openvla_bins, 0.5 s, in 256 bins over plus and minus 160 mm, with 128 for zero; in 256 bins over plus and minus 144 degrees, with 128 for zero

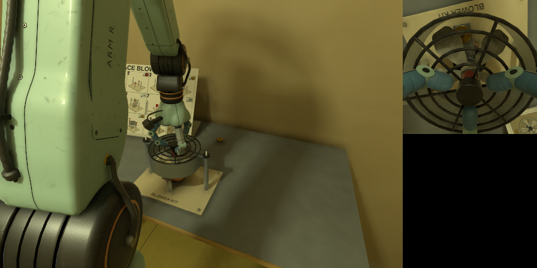R -78 38 671, -1 85 52, -43 -48 77, 39, tips 0 -28 132, 24 14 132, -23 14 132. Base. Camera 526, 0 -85 -53

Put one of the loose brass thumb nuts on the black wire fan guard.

128 125 126 128 128 128 71 128 129 129 128 128 128 128 128 128 128 128 128
